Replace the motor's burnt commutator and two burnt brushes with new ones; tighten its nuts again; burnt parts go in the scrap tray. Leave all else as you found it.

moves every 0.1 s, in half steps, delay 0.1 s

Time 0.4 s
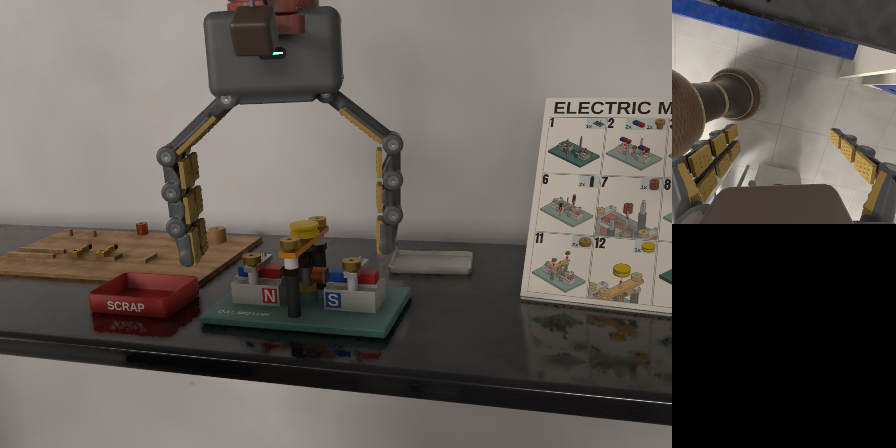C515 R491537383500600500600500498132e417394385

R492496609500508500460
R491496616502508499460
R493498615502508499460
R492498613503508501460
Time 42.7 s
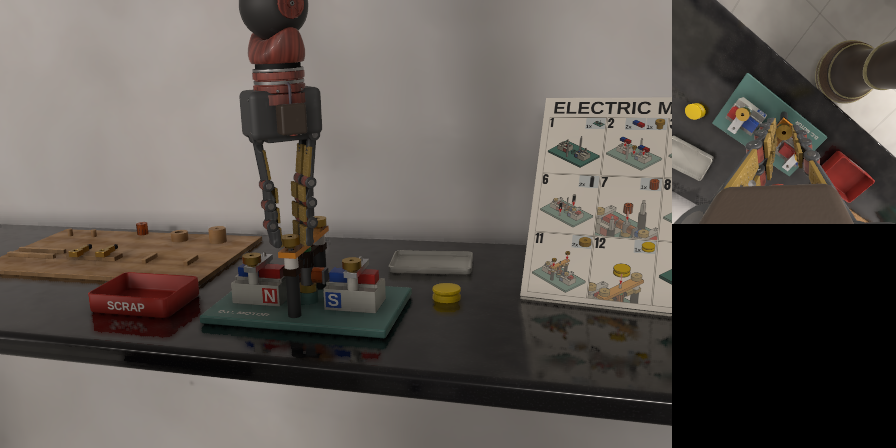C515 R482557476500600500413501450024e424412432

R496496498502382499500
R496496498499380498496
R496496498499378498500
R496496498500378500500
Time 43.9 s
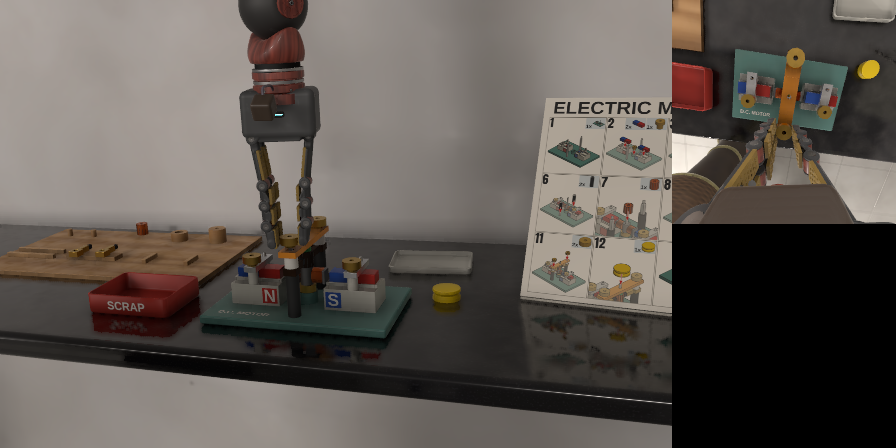C515 R482557476501600501600499501024e424412432

R496496498499378498500
R497496499500378500500
R497496499500380500500
R496496498500380500500
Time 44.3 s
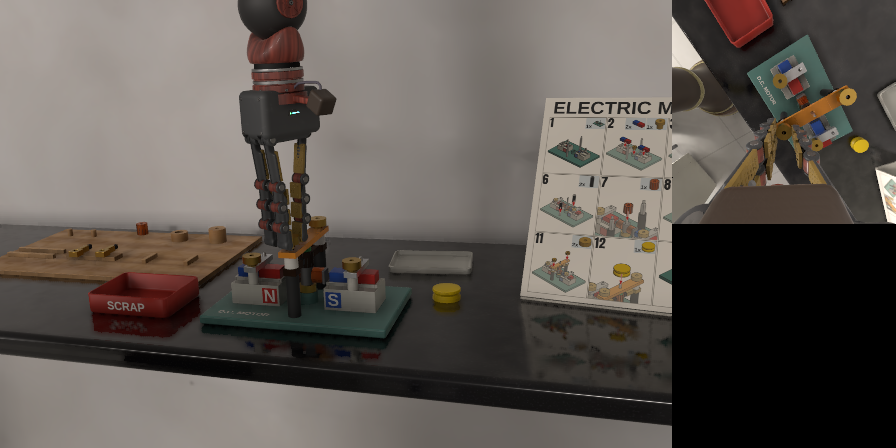C515 R482557476501600500562499579024e424412432

R496496498500378500500
R496496498500378500500
R496494498500388500500
R496494498500428500500
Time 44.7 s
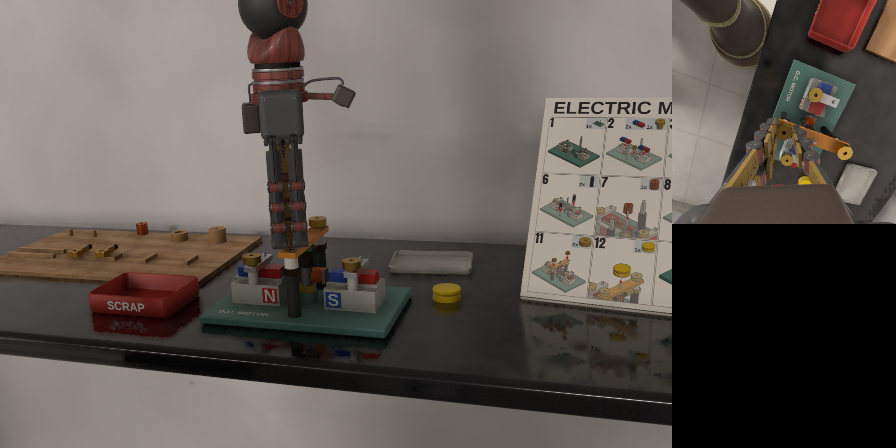C515 R482557476501600500478500598024e424412432

R496492498
R496492498
R496490498
hold
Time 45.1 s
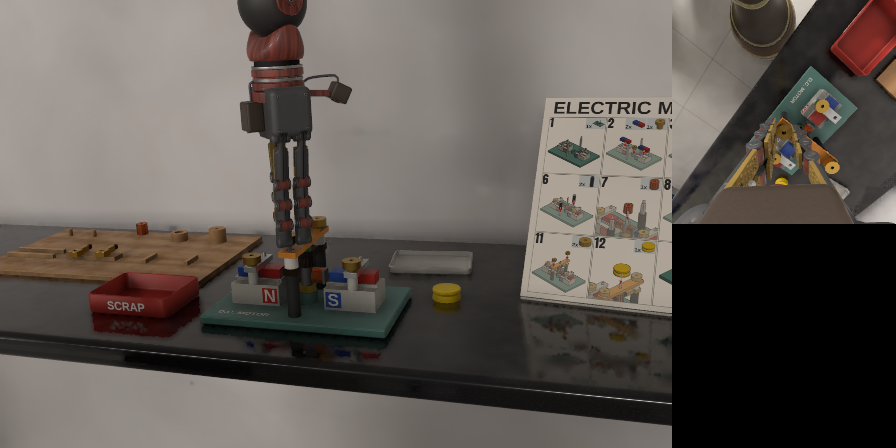C515 R482556476501600500458500591024e423411432

hold
hold
hold
R499482498
R504470495502506499500
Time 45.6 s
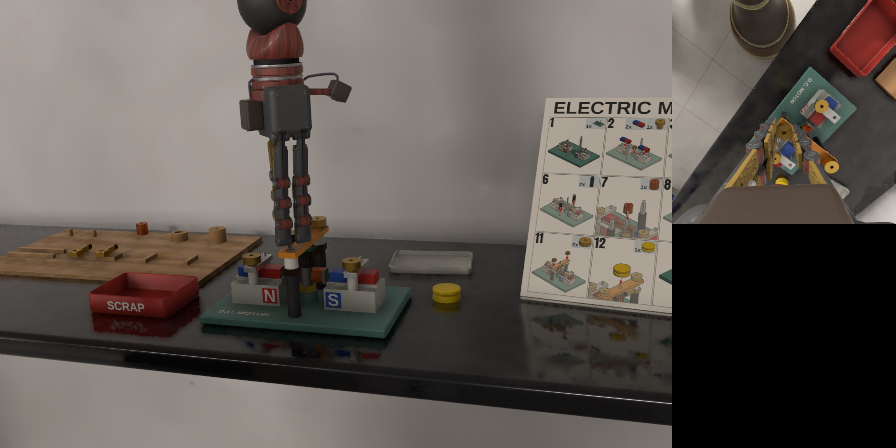C515 R482556476501600500458500591024e423411432

R525478483502540499500
R547502470500578500500
R562524464501600502500
R568536465500606500500
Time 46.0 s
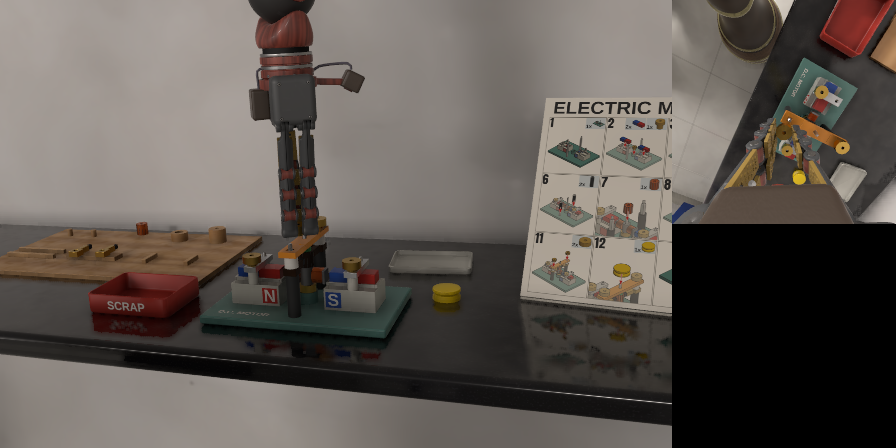C515 R487553473501600501486499599024e425411430

R565540464499606498500
R562538464499606498500
R561538462501608497500
R561540462501608497500
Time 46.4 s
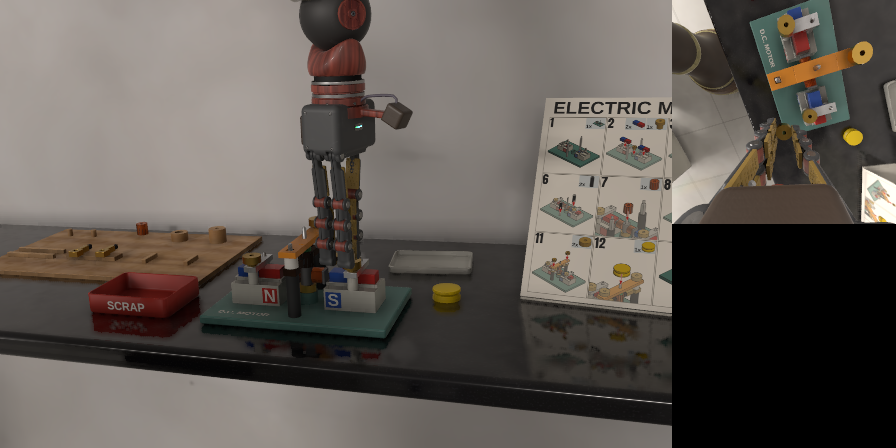C515 R501562466500600500560500580024e436420428

R563542461499608498500
R562542464500606500500
R555546470499600498500
R542548473499590498500
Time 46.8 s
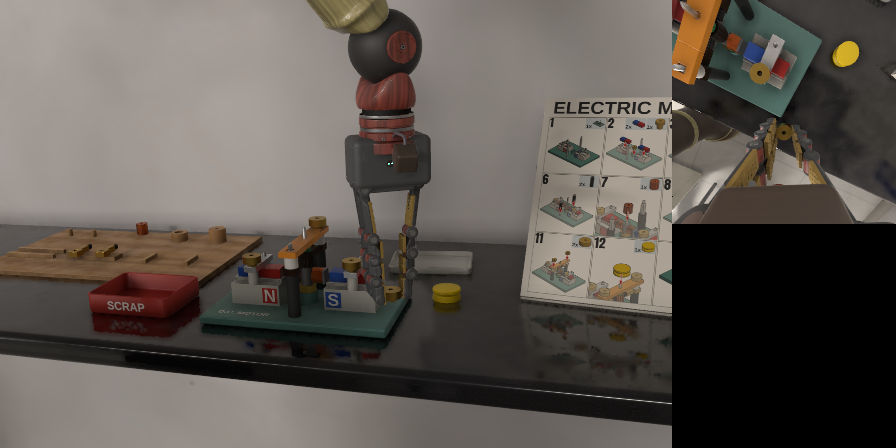C515 R515572459500600501599500514024e446430425

R521546485501556497500
R506536494
R496526498501502497500
R495516499
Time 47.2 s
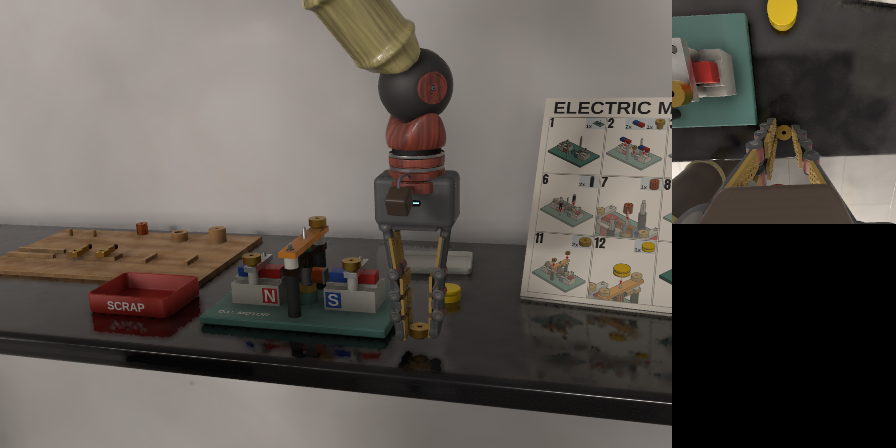C515 R522582455500600501596500471024e452439425

R497506499500500500500
R499498498
hold
hold
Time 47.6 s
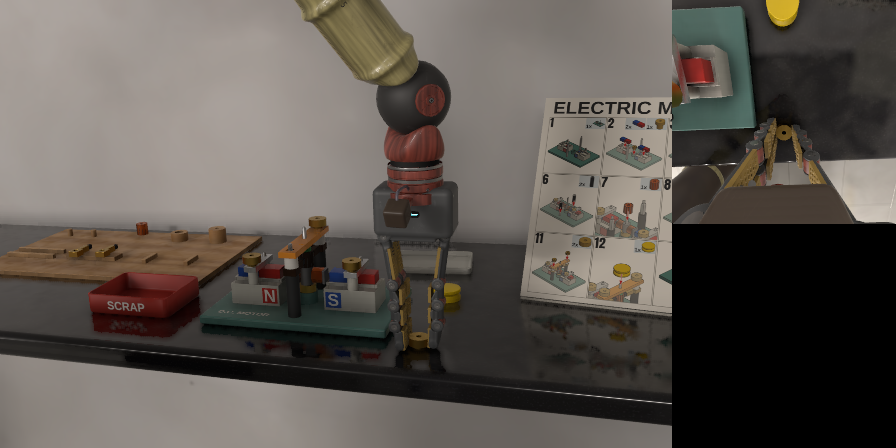C515 R521585455501600501596500471024e452441425

R498498497500500500515
R498498497500500500511
hold
hold
R497496499
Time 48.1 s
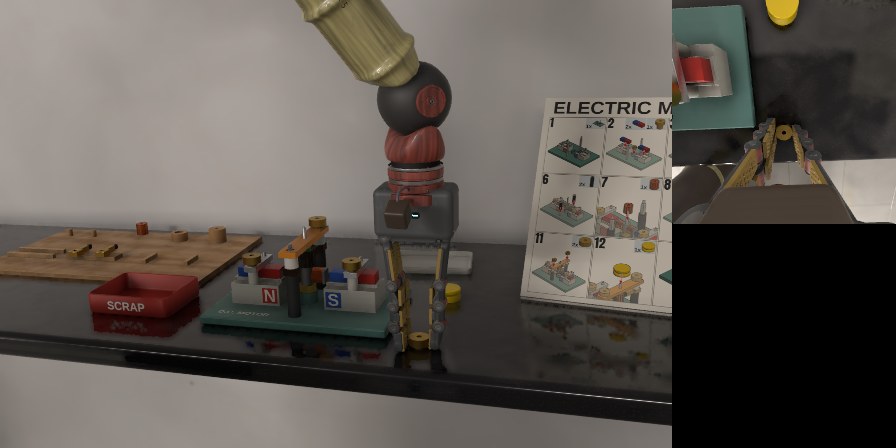C515 R521585455500600501596500471030e452441425

hold
R497484499
R497466499
R498446501500522500500
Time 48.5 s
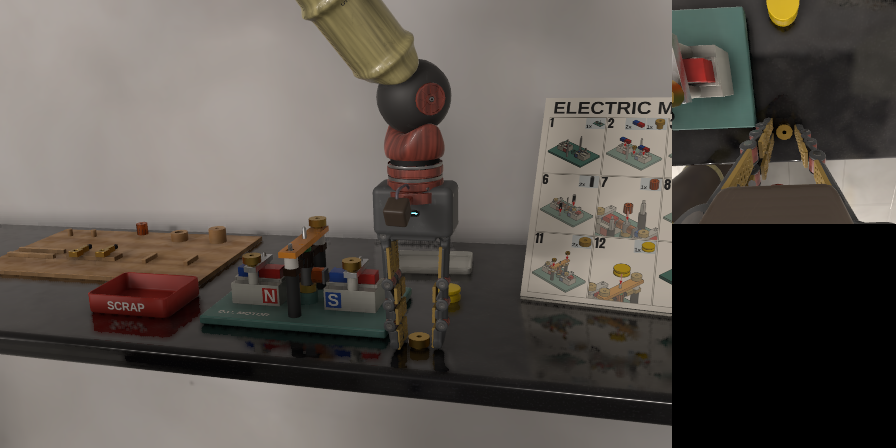C515 R521583455501600501596500471035e452441425

R495434503500562500500
R490428511500592500500
R482432520500602500500
R475440533501604502500
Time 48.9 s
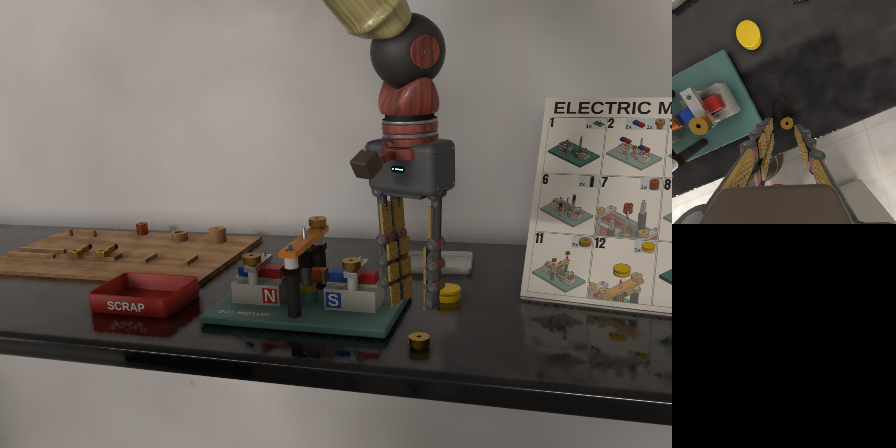C515 R520570457501600501572500430035e448432424

R470450543501604502500
R466460550501604502500
R461470553501604502500
R460476554501606502500
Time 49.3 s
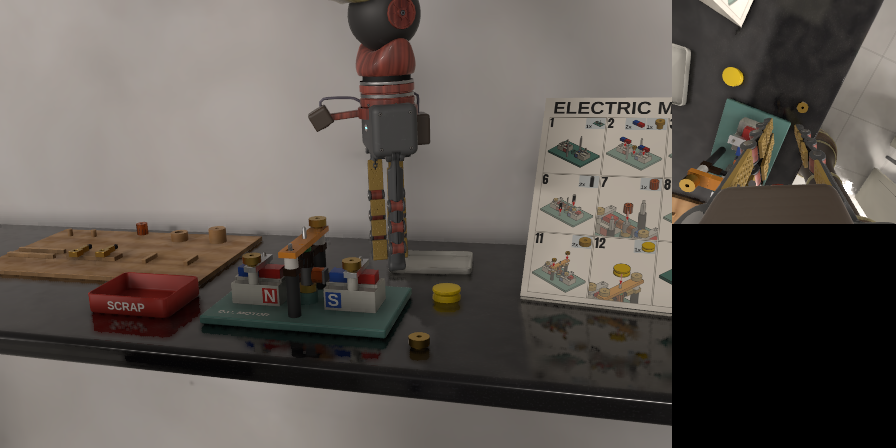C515 R514561467501600501504501400035e442425428

R458478555501606502500
R459478556500604500500
R459478556500604500500
R459478556501604502500
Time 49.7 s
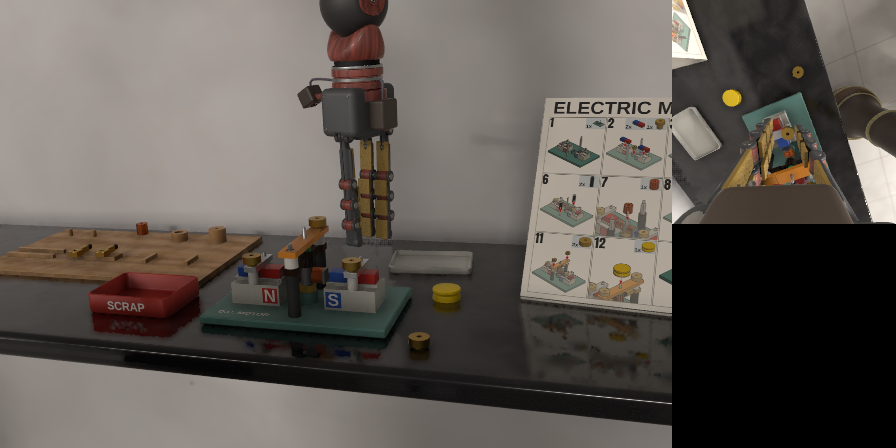C515 R505557479501600500433501425035e436422433

R459478556501604502500
R461478555502604499500
R459480556502604499500
R460482554503600501500
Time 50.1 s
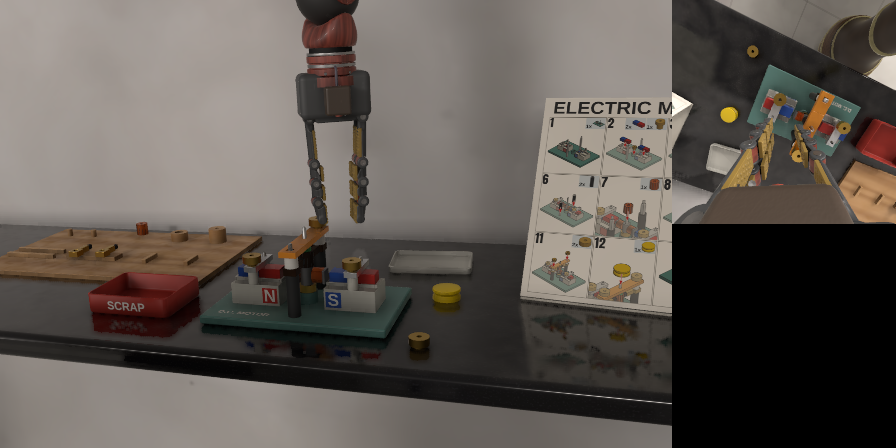C515 R497553492501600500400501492035e431420439

R464486549501594502500
R472494539501576502500
R480502525500552500500
R489506509502528499500
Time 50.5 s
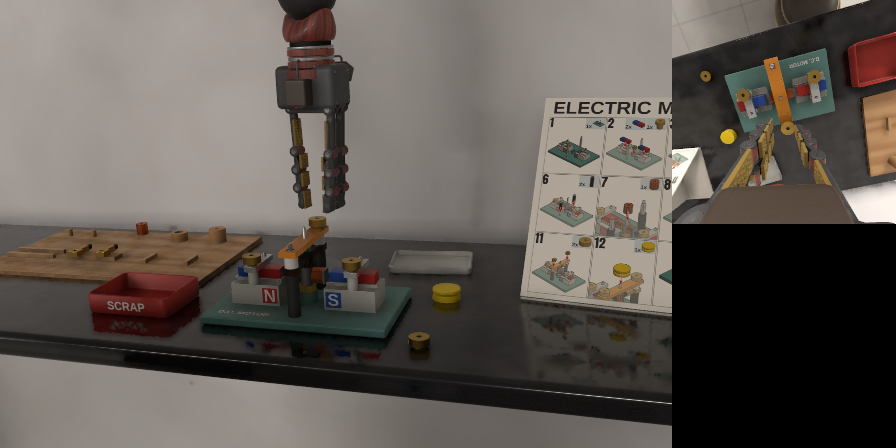C515 R490552502501600500414500551035e427420444

R496500500502510499500
hold
hold
hold
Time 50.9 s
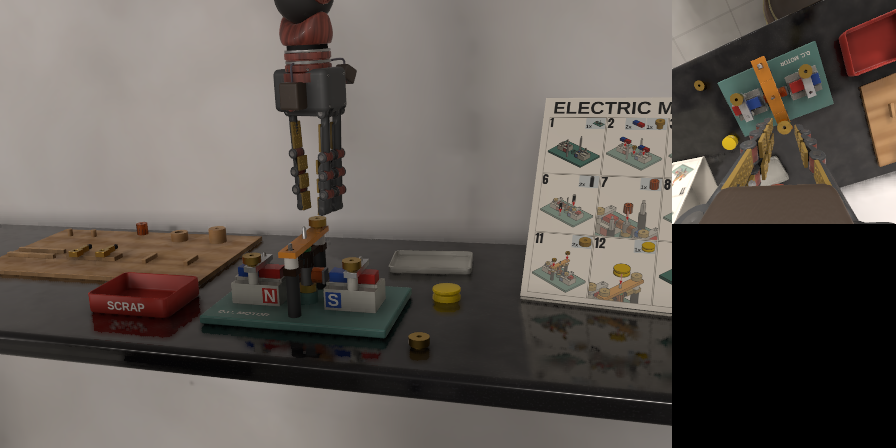C515 R490553502501600500419501558035e427420445

hold
R497510499
R497520499
R496524498
R499516498
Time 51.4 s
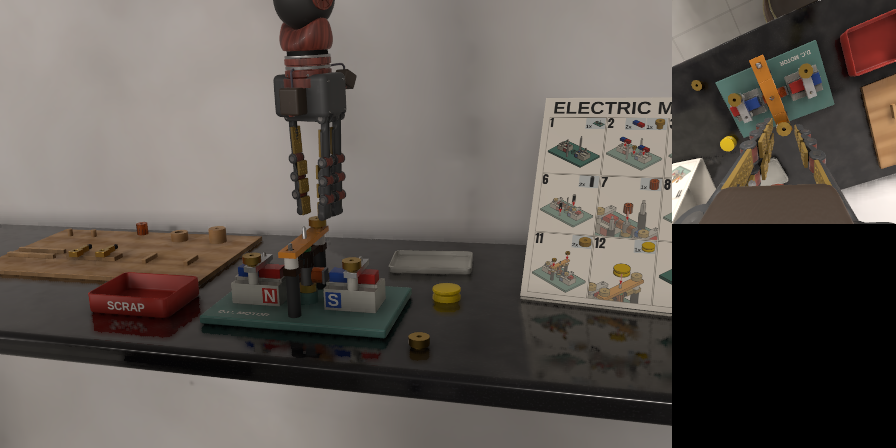C515 R490555503501600500419501558035e428422446

R498510497
hold
hold
hold
